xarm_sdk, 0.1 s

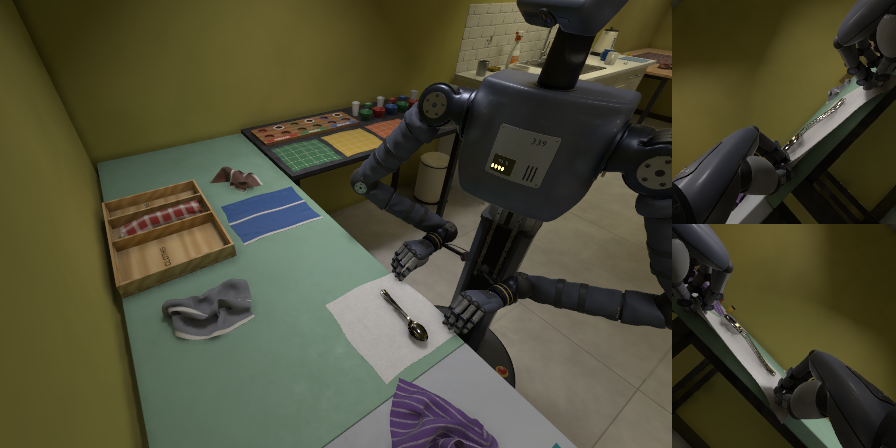R 244 -161 7, 71 -19 -67, 69 3 72, 0, tips 15 44 124, 21 53 126, 4 51 126, -13 46 122, -27 49 109. L 294 26 5, 72 -20 -67, -58 36 -73, 0, tips 16 -45 124, 22 -57 127, 4 -54 126, -12 -49 122, -27 -51 109. Base. Camera 890 148 732, -59 -53 -61, -68 74 2
right.set_servo_cartesian([243.8, -161.4, 7.3, 132.9, 8.9, 83.0])
right.set_gripper_position(0)
right.move_thumb(14.6, 44.1, 123.9)
right.move_index(21.2, 52.6, 126.1)
right.move_middle(4.0, 51.4, 125.8)
right.move_ring(-12.9, 46.3, 121.7)
right.move_little(-27.5, 49.0, 109.4)
left.set_servo_cartesian([293.7, 25.7, 5.3, -132.6, 8.3, -112.9])
left.set_gripper_position(0)
left.move_thumb(15.9, -44.6, 123.9)
left.move_index(21.6, -57.2, 126.5)
left.move_middle(4.1, -54.5, 125.8)
left.move_ring(-12.1, -48.6, 121.9)
left.move_little(-27.3, -51.1, 109.4)
base.move(0.0, 0.0, 0.0)

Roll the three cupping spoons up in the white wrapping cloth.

right.set_servo_cartesian([244.7, -161.8, 7.2, 133.1, 9.0, 83.0])
right.move_thumb(16.2, 50.4, 122.1)
right.move_index(20.6, 46.8, 124.0)
right.move_middle(4.2, 49.1, 125.1)
right.move_ring(-13.0, 46.4, 121.7)
right.move_little(-27.9, 49.4, 109.3)
left.set_servo_cartesian([294.6, 25.5, 5.1, -133.1, 8.4, -113.0])
left.move_thumb(15.7, -50.5, 121.7)
left.move_index(21.1, -50.4, 124.4)
left.move_middle(4.4, -52.3, 124.6)
left.move_ring(-12.1, -48.7, 121.9)
left.move_little(-27.9, -51.7, 109.4)
